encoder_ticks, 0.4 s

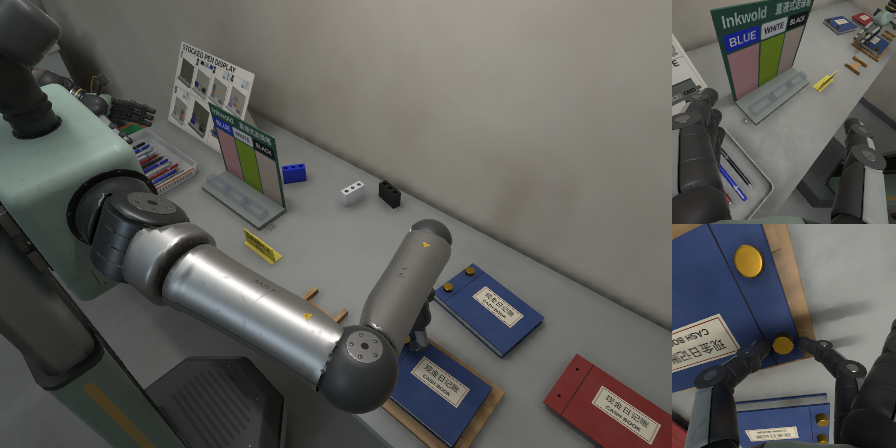R joints 53 77 -65 103 -81 -10 35, 418 -470 53, -1 0 -100, 20 98 0, 28, tips 0 -24 145, 23 102 129, 0 22 146, -23 103 129. L joints -57 42 80 129 -77 37 144, 300 399 262, 54 -66 -51, -71 -69 14, 126, tips 0 76 145, 23 -74 147, 0 -74 147, -23 -74 147. Torso joints 729. Base. Camera -13 -738 900, 47 52 -71, 72 -70 -4
2652,2930,1311,3220,1123,1939,2442,28,0,-24,145,23,102,129,0,22,146,-23,103,129,1403,2526,2956,3519,1167,2465,3687,126,0,76,145,23,-74,147,0,-74,147,-23,-74,147,729,0,0,2048

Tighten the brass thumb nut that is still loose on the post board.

2652,2931,1312,3221,1125,1941,2442,1,0,0,136,23,96,134,0,-12,131,-23,96,134,1403,2525,2957,3520,1167,2466,3686,126,0,76,145,23,-74,147,0,-74,147,-23,-74,147,729,0,0,2048
